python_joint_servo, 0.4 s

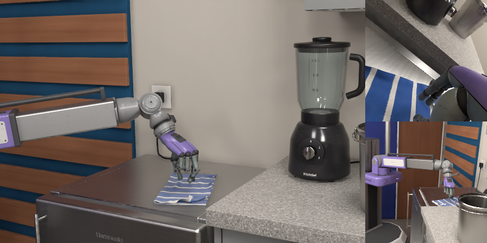R joints 4 96 253 -26 -70 47, 861 -123 900, -1 1 -100, 67 -75 -1, 23, tips 16 28 122, 24 65 123, 6 66 123, -8 31 78, -18 32 70. Torso joints 522. Camera 486 -1565 1332, 24 95 -18, 97 -25 -2
arm.servo_j([0.073, 1.681, 0.253, -0.452, -1.230, 0.822])
arm.gripper.move(0.023)
arm.move_thumb(0.016, 0.028, 0.122)
arm.move_index(0.024, 0.065, 0.123)
arm.move_middle(0.006, 0.066, 0.123)
arm.move_ring(-0.008, 0.031, 0.078)
arm.move_little(-0.018, 0.032, 0.070)
torso.move(0.522)

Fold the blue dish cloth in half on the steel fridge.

arm.servo_j([0.155, 1.661, 0.266, -0.445, -1.230, 0.837])
arm.gripper.move(0.022)
arm.move_thumb(0.015, 0.029, 0.122)
arm.move_index(0.024, 0.066, 0.122)
arm.move_middle(0.006, 0.067, 0.123)
arm.move_ring(-0.009, 0.032, 0.078)
arm.move_little(-0.018, 0.032, 0.071)
